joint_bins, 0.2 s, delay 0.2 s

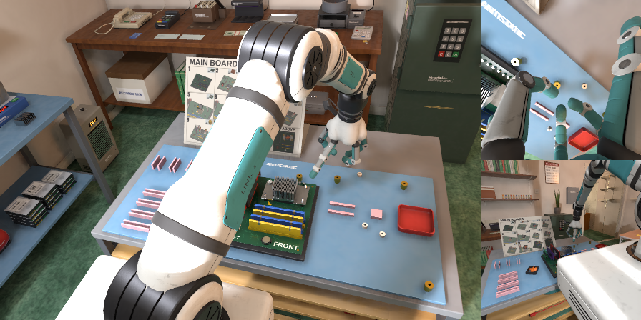R joints 17 51 75 7 50 83, 699 -173 97, 8 8 -99, -25 -96 -9, 23, tips 0 -20 132, 112 -36 129, 12 16 133, -11 16 132, -113 -36 129. Torso joints 751. Base. Camera -115 -197 792, 70 28 -65, 29 -95 -10

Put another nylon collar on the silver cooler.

130 146 103 120 138 179 38 128 128 128 128 128 128 128 128 128 128 128 128 128 128 128 128 128 128 128
